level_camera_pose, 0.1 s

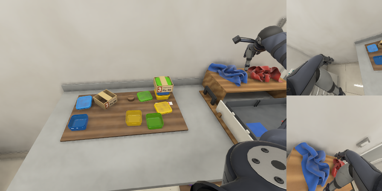R 553 322 664, 20 97 15, 42 -22 88, 96, tips 15 -12 123, 21 106 124, 4 107 125, -12 107 121, -28 104 102. L -502 95 207, 0 100 0, 56 0 -83, 96, tips 15 12 123, 21 -106 124, 4 -106 125, -13 -107 122, -28 -104 102. Base. Head -34 40. Camera 562, 0 64 77, 100 0 0
R638581416520597515542478588096t500500500i500500500m500500500r500500500l500500500 L374524302500600500556500417096t500500500i500500500m500500500r500500500l500500500 B500500500 E500500

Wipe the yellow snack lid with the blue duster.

R637581416513598515548480585096i500500499
